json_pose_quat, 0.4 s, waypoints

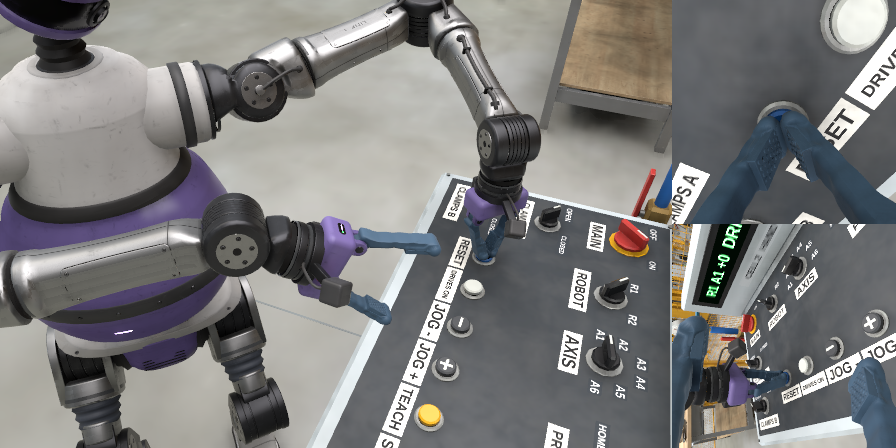R 482 318 1099, 23 86 -45, -5 -45 -89, 100. L 339 551 942, 1 1 -100, 0 -100 -1, 0. Camera 896 69 1602, -70 28 -66, 37 93 0
{"right": {"position": [0.482, 0.318, 1.099], "rotation": [0.519, -0.847, 0.082, -0.086], "gripper": 0.100}, "left": {"position": [0.339, 0.551, 0.942], "rotation": [0.004, -1.000, 0.000, -0.004], "gripper": 0.000}}

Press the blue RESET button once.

{"right": {"position": [0.502, 0.365, 1.048], "rotation": [0.621, -0.770, 0.102, -0.103]}, "left": {"position": [0.360, 0.530, 0.966], "rotation": [0.001, -1.000, -0.001, 0.000]}}
